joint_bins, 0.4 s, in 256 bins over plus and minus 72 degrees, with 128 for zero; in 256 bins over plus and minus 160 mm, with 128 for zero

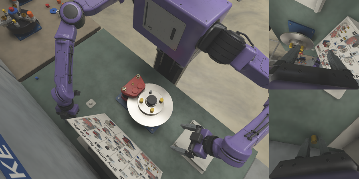R joints 81 17 64 60 -75 -48 24, 642 -85 28, 28 19 -94, -57 82 0, 31. L joints 123 117 51 123 -44 -89 -44, 354 351 198, 16 -62 -77, 97 25 0, 94. Torso joints 845. Base. Camera 594 282 888, -34 -28 -90, -71 70 5

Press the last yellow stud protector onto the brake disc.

127 127 128 125 129 128 127 83 128 128 128 128 128 128 128 255 128 128 128 128
